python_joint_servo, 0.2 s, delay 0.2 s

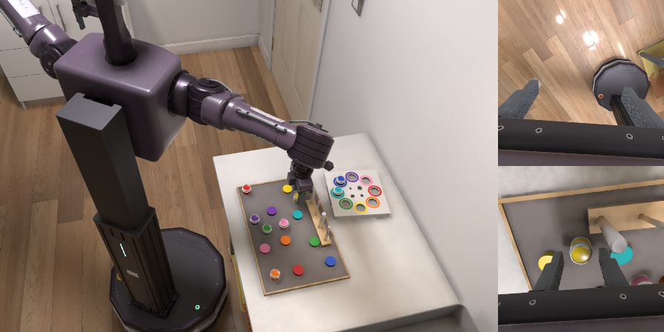R joints 70 103 -115 113 -47 -11 -30, 226 -474 52, 0 0 -100, -83 -56 0, 46. L joints -20 124 16 103 -75 29 118, 435 422 342, 0 0 -100, 0 -100 0, 110. Torso joints 819. Base. Camera -688 -643 1302, 59 23 -77, 38 -92 2
right.servo_j([1.227, 1.805, -2.001, 1.967, -0.821, -0.193, -0.529])
right.gripper.move(0.046)
left.servo_j([-0.357, 2.163, 0.282, 1.796, -1.301, 0.505, 2.057])
left.gripper.move(0.110)
torso.move(0.819)
base.move(0.000, 0.000, 0.000)

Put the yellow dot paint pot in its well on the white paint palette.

right.servo_j([1.205, 1.765, -2.033, 1.934, -0.764, -0.194, -0.527])
right.gripper.move(0.024)
left.servo_j([-0.355, 2.162, 0.282, 1.797, -1.302, 0.504, 2.057])
